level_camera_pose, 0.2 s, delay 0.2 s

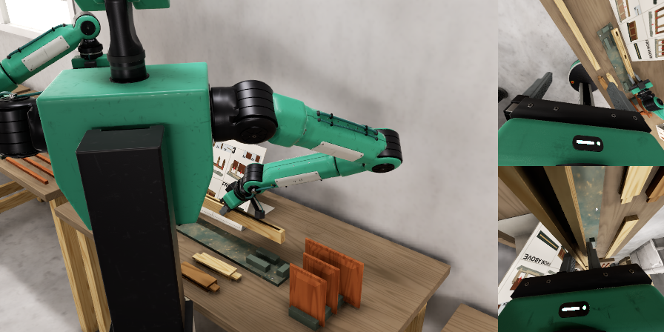R -101 859 1363, -47 77 43, -66 1 -75, 22. L -468 480 1424, 0 100 0, 100 0 8, 110. Base. Camera 1775, -1 46 89, 100 3 0
R475715591453577543434501425022 L383620606500600500600500508110 B500500500

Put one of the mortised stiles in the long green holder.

R473729588453577542434501425000
